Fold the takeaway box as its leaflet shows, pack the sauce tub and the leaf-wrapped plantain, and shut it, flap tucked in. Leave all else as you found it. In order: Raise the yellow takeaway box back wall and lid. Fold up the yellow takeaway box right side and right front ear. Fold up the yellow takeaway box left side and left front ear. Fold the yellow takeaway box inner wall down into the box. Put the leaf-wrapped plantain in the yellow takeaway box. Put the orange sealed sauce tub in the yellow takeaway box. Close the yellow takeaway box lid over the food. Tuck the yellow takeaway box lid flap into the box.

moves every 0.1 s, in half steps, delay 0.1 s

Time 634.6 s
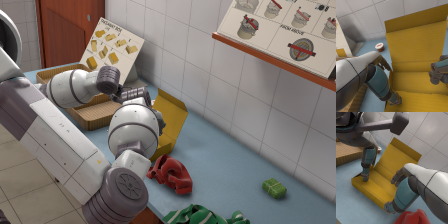C531 R492702544492599506561500579068t521514653i530602655m506602654e480651404 L479713576514597479461486409064t522499653i521384655m509446593e353694586

R497504497500508500500t500503500i500497500m500497500 Lt498502500i500498500
R494510493500514500500t500504500i500495500m500495500
R490514490500520500500t500504500i500495500m500495500 Lt498503500
R492514490500520498500t500504500i500495500m500495500
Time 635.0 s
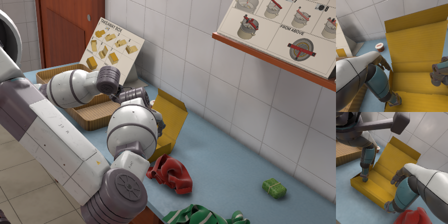C531 R492703543492599507565500576064t521516653i530600655m506600654e479652403 L479713576514597479461486409066t521501653i521382655m509446593e353694586

R490516492500518498500t500504500i500495500m500495500
R492518492500512500500t500504500i500495500m500495500 Lt499501500
R492522493500506500500t500504500i500495500m500495500
R495528495t500504500i500495500m500495500
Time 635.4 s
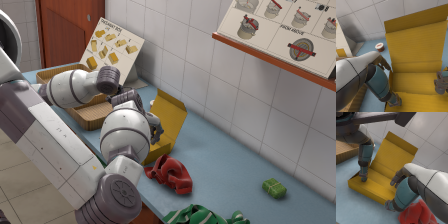C531 R490706541493599508574500568053t522521653i530594655m506594654e476656403 L478713576514597479461486409068t521502653i521382655m509446593e353694586

R495530497t500504500i500495500m500495500e496504499
R495528497t500505500i500495500m500495500 L498502500
R497526495t500505500i500495500m500495500 L496490501
R494530493t500505500i500495500m500495500 L492474502t501500500
